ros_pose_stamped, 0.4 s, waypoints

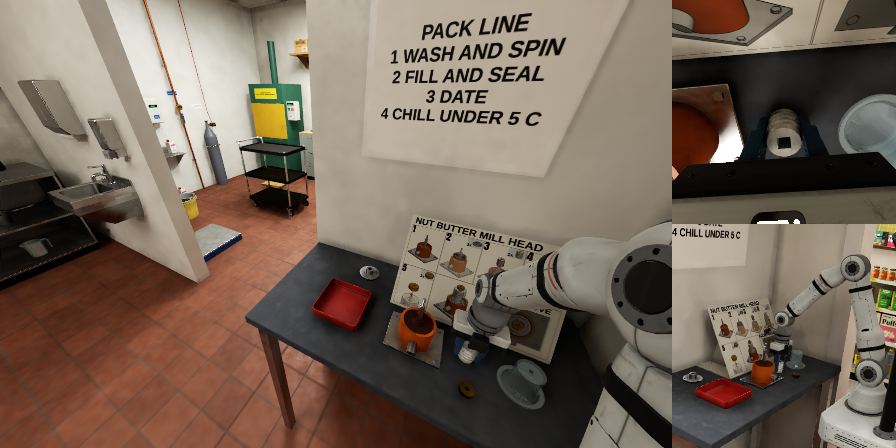R 459 44 20, 0 0 -100, 0 -100 0, 36. Base. Camera 3 192 609, 76 40 -51, 47 -89 0
pose: {position: {x: 0.4593, y: 0.0438, z: 0.0202}, orientation: {x: -1.000, y: -0.001, z: 0.000, w: 0.000}}
gripper: {position: 0.0361}
base: {forward: 0.0000, left: 0.0000, turn_left: 0.000}

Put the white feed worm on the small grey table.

pose: {position: {x: 0.4604, y: 0.0442, z: 0.0180}, orientation: {x: -1.000, y: 0.001, z: -0.003, w: -0.001}}
gripper: {position: 0.0298}
base: {forward: -0.0004, left: 0.0000, turn_left: 0.000}
